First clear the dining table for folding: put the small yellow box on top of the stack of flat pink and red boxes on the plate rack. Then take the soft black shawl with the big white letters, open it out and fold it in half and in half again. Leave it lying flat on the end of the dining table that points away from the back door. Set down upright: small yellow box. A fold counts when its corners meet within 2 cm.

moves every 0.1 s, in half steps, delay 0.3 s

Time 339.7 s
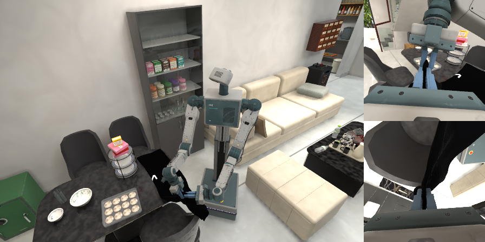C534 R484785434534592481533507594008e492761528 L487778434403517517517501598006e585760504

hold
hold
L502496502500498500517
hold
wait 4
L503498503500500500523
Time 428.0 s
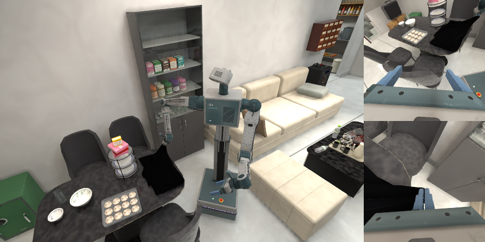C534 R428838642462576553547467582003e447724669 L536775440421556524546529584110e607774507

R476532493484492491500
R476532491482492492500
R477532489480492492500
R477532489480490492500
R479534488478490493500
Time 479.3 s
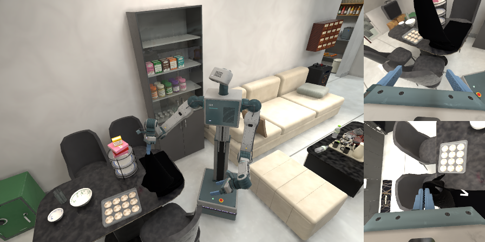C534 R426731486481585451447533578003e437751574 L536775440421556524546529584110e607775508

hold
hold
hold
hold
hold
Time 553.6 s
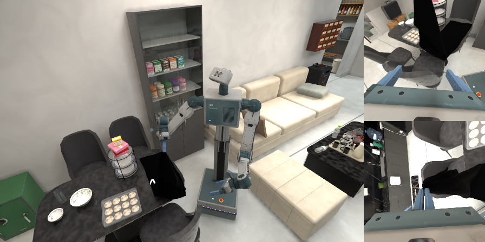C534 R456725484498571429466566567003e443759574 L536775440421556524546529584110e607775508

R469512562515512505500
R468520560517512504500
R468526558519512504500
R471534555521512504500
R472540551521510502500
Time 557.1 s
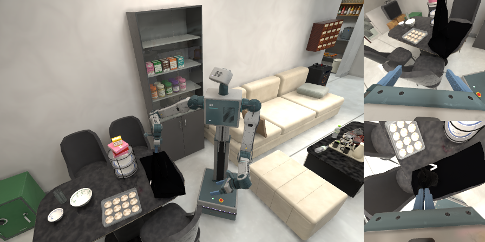C534 R431764526482597484487514598003e425733621 L536775440421556524546529584110e607775508

hold
hold
hold
hold
hold
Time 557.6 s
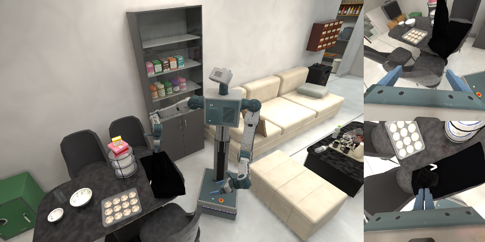C534 R431764526482597484487514598003e425733621 L536775440421556524546529584110e607775508

hold
hold
hold
hold
hold
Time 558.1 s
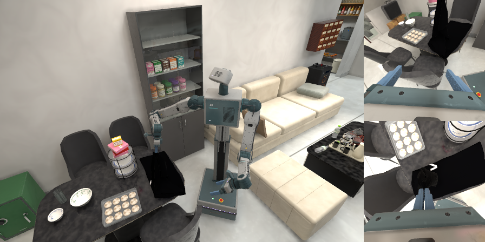C534 R431764526482597484487514598003e425733621 L536775440421556524546529584110e607775508

R504492501
R512474489494498499500
R521454473486494501500
R529440463480494502500
R532434460478492503500
R533432462478492501500
R533432462478492501500
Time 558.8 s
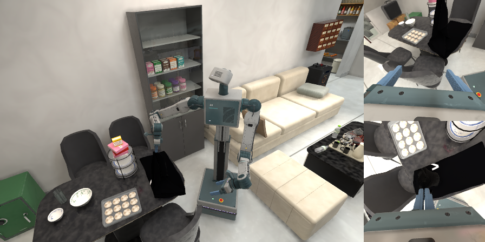C534 R432761524482596481486517597003e425733619 L536775440421556524546529584110e607775508

R533432464478492501500
R533432464476492503500
R533430464476492503500
R535430462476492501500
R535430462476492501500
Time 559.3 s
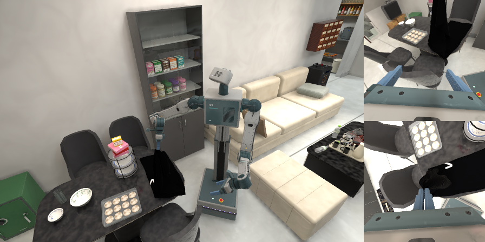C534 R439747515483592464480532592003e425736612 L536775440421556524546529584110e607775508

R534432460476490501500
R536432459474490502500
R536432457473490500500
R538434457473490500500
R537436455473490498500
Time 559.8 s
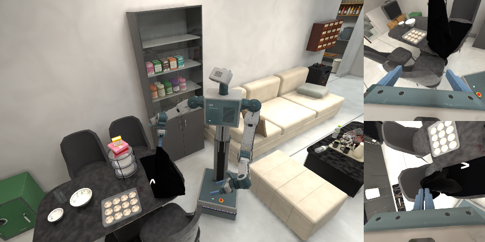C534 R446732506485584448474548584003e426740602 L536775440421556524546529584110e607775508

R538440451473488498500
R539444446474488495500
R542454442476488495500
R544466439480488492500
R544490437484490491500
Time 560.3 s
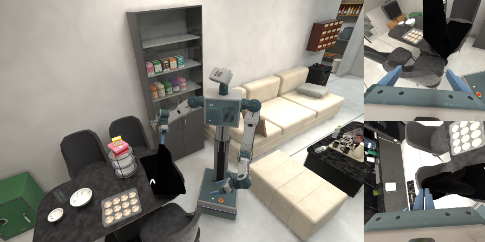C534 R453719496491572432469563571003e430745588 L536775440421556524546529584110e607775508

R544510439489490488500
R541530446497492486500
R539540453501492485500
R538550457505492487500
R537550463506494489500
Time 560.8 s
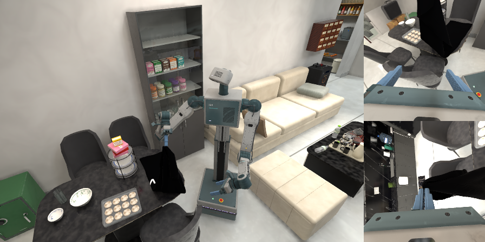C534 R461714484500563423468573560003e442755570 L536775440421556524546529584110e607775508

R527536476505496493500
hold
hold
R503496505498500500500
hold
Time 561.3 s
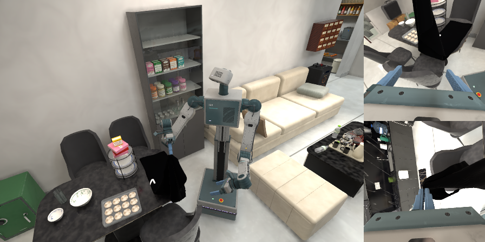C534 R469724473511565425472575560003e456765561 L536775440421556524546529584110e607775508

hold
R502496502
hold
hold
hold
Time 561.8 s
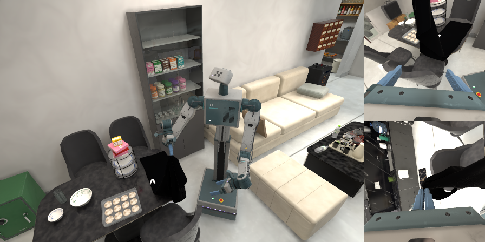C534 R470725473512564424472575560003e456766562 L536775440421556524546529584110e607775508

hold
hold
hold
hold
hold
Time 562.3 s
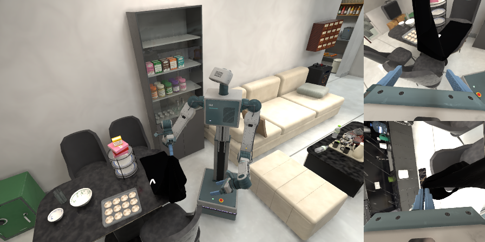C534 R470725473512565424472575560003e456766562 L536775440421556524546529584110e607775508

hold
hold
R504516499502500500500
R505536497504500499500
R505554497508500498500
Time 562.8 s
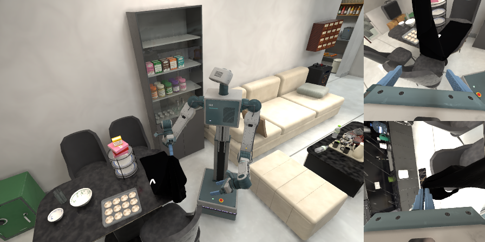C534 R470725473512565424472575560003e456766562 L536775440421556524546529584110e607775508

R504554501508500500500
R494544518509502504500
R485530534508504508500
R476510548506504511500
R475494555505504511500
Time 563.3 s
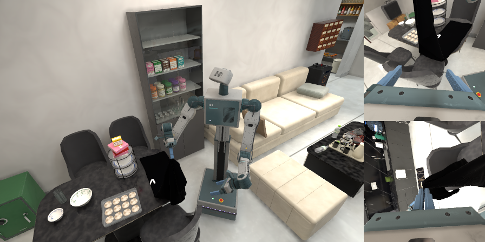C534 R470733472512567427472573563003e460770564 L536775440421556524546529584110e607775508

R473482555505506511500
R475478555505506511500
R477478554505506511500
R479480554505506513500
R478484556507506513500
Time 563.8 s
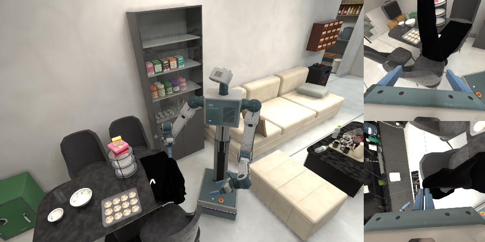C534 R465736481505571430469568567003e452768574 L536775440421556524546529584110e607775508

R476490559510506510500
R474498559512508510500
R472506557516508507500
R471516554518510506500
R470524550519510504500
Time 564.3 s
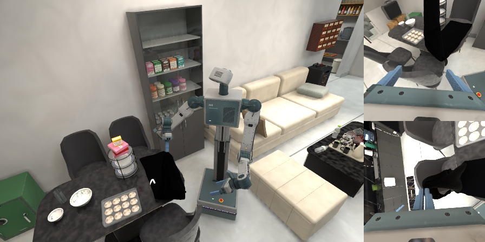C534 R460733491496574433467563571003e440759585 L536775440421556524546529584110e607775508

R471530545519510504500
R471534543519510502500
R470538541519510502500
R472540539518510500500
R474542539520510500500
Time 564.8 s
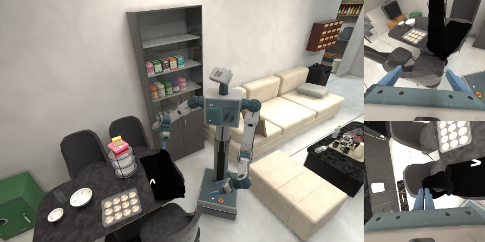C534 R452737503488582444470551581003e432749599 L536775440421556524546529584110e607775508

R476542538520510500500
R476542538520510500500
R475542536518508498500
R478542538518508498500
R478542540518508498500
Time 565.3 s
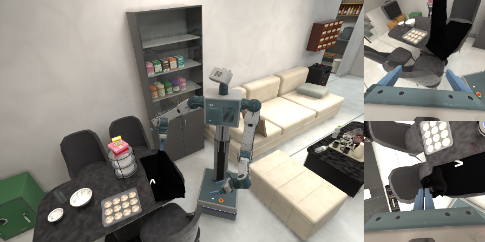C534 R446746511484588456476540588003e429744608 L536775440421556524546529584110e607775508

R478542540518508500500
R478542540518506500500
R478542540518506500500
R482538539518506498500
R488524529512506499500
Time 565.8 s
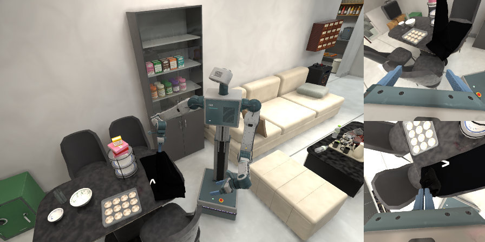C534 R440757519483594471482526595003e427739616 L536775440421556524546529584110e607775508

R496510517
hold
hold
hold
hold
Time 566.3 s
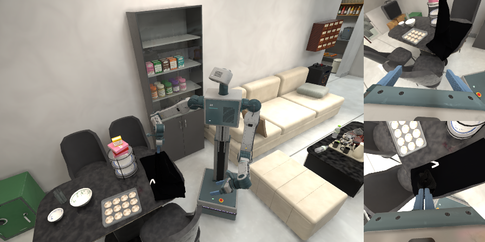C534 R436765525483597482486516598003e427736620 L536775440421556524546529584110e607775508

hold
hold
hold
hold
hold
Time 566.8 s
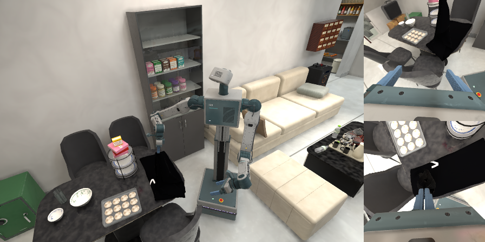C534 R436765525483597482486516598003e427736620 L536775440421556524546529584110e607775508

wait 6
R501496504
R490488512505502503500
R478480523510506506500
R472472531514508507500
R470470533514508507500
R470468531514508507500
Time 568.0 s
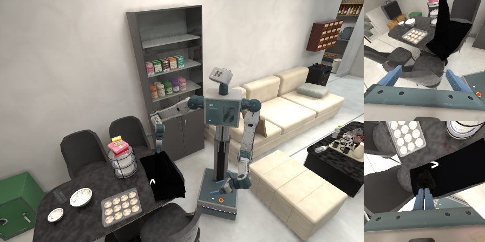C534 R435765526482597482487515598003e426735621 L536775440421556524546529584110e607775508

R470468533512510508500
R472466533512510510500
R472466533512510510500
R474464532512508508500
R474466530512508508500
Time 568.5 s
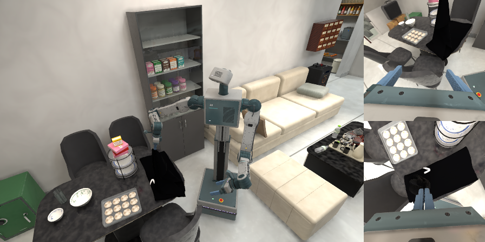C534 R428759532477597493492505600003e423726622 L536775440421556524546529584110e607775508

R483474524510506506500
hold
hold
hold
hold
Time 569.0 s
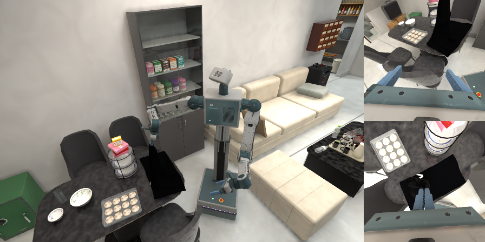C534 R423753537471596502498497600003e421717623 L536775440421556524546529584110e607775508

hold
hold
R503496505
hold
hold
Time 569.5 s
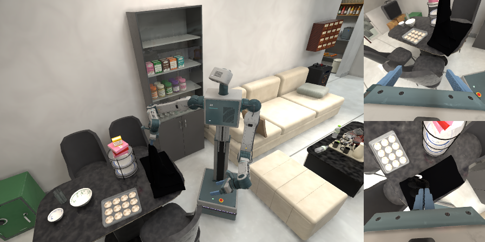C534 R422752538471596504499496600003e421718623 L536775440421556524546529584110e607775508

hold
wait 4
R517486484489496498500
R531476463481492496500
R542468448472488496500
R545464443472486494500
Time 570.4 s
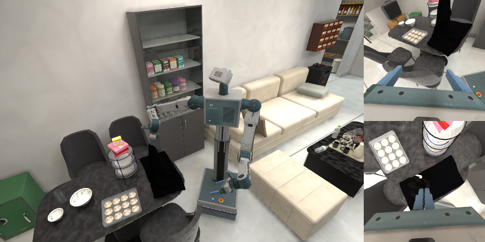C534 R422752538471596504499496600003e421717623 L536775440421556524546529584110e607775508

R545462445472486496500
R545460445472486496500
R544458447471486496500
R544456447471486496500
R544454449472486496500
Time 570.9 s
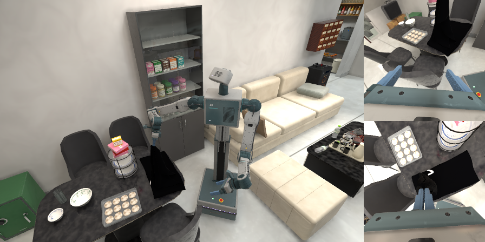C534 R430747528475596485491513599003e422724618 L536775440421556524546529584110e607775508

R544452449473486498500
R544450449473486498500
R544450449473486498500
R542450450473486498500
R541448452471486498500
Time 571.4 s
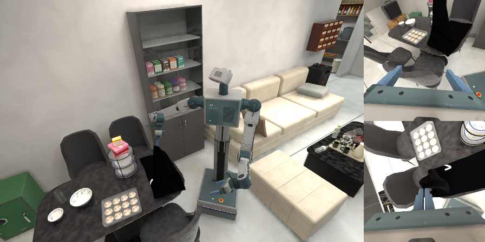C534 R439738516481591464482533593003e423732610 L536775440421556524546529584110e607775508

R541446452471488500500
R541446452471488500500
R540446450473488500500
R538448449473488500500
R539450446475488497500
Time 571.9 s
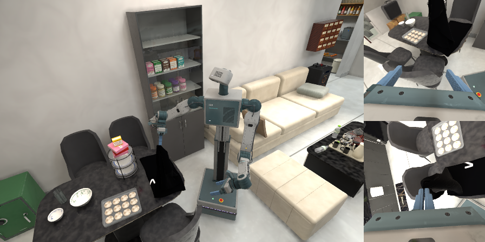C534 R447727505487582444473551582003e426739599 L536775440421556524546529584110e607775508

R539454446474490495500
R543460443476490495500
R545468443480490492500
R547482443486490491500
R547496443489490488500
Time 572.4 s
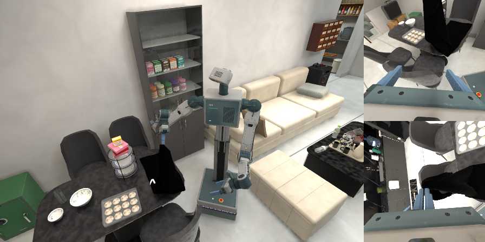C534 R455717493494570429468566568003e432748583 L536775440421556524546529584110e607775508

R545514445493490487500
R541530452497492488500
R534544460502494489500
R528554469504496491500
R522560477507496492500
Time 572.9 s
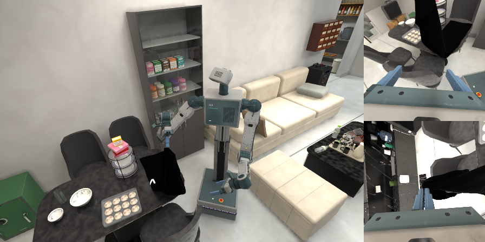C534 R464715480504562422469575558003e445757566 L536775440421556524546529584110e607775508

R515566484509498494500
R508568492510498498500
R501568504510500500500
R491552523509502504500
R479534544508504508500
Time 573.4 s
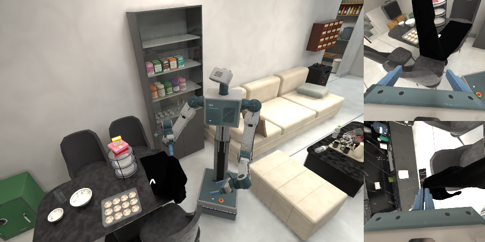C534 R470727473511565425472575560003e457767563 L536775440421556524546529584110e607775508

R472506557506504511500
R469488564505506513500
R469474564505506513500
R471472566505506515500
R471474566507506515500
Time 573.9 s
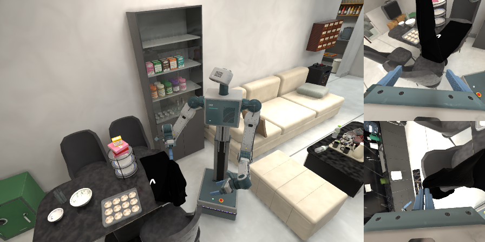C534 R467738477508570429470569566003e455770572 L536775440421556524546529584110e607775508

R472478568509508514500
R468490568513510512500
R466502569517512511500
R463518565520512508500
R462528560522512505500
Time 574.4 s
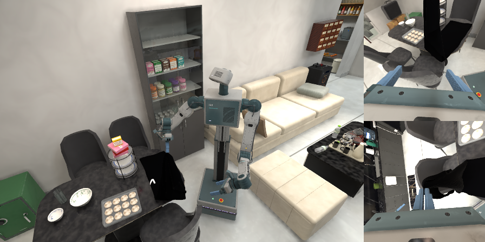C534 R460733491497574432467563570003e440759586 L536775440421556524546529584110e607775508

R465540553523512501500
R466546549524512499500
R469552546524510499500
R471554545522510499500
R475556546522510497500
